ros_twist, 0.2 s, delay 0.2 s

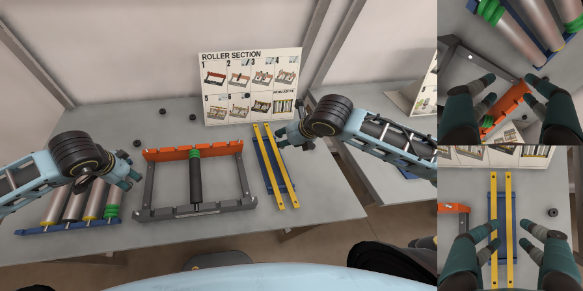R 453 -280 146, 40 -4 -91, 0 -100 5, 30, tips 19 -23 131, 19 23 131, -19 23 131, -19 -23 131. L 401 241 124, 31 2 -95, 73 64 25, 46, tips 19 31 131, 19 -31 131, -19 -31 131, -19 31 131. Base. Camera 125 -8 613, 58 -6 -81, -11 -99 0

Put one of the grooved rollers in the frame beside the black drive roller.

right_twist: {linear: {x: 0.000, y: 0.000, z: 0.000}, angular: {x: 0.00, y: 0.00, z: 0.00}}
right_gripper: {position: 0.030}
right_thumb: {thumb_x: 0.000, thumb_y: 0.000, thumb_z: 0.000}
right_index: {index_x: 0.000, index_y: 0.000, index_z: 0.000}
right_middle: {middle_x: 0.000, middle_y: 0.000, middle_z: 0.000}
right_ring: {ring_x: 0.000, ring_y: 0.000, ring_z: 0.000}
left_twist: {linear: {x: -0.003, y: 0.114, z: -0.027}, angular: {x: -0.39, y: -0.29, z: 1.23}}
left_gripper: {position: 0.046}
left_thumb: {thumb_x: 0.000, thumb_y: 0.000, thumb_z: 0.000}
left_index: {index_x: 0.000, index_y: 0.000, index_z: 0.000}
left_middle: {middle_x: 0.000, middle_y: 0.000, middle_z: 0.000}
left_ring: {ring_x: 0.000, ring_y: 0.000, ring_z: 0.000}
cmd_vel: {linear: {x: 0.000, y: 0.000}, angular: {z: 0.00}}
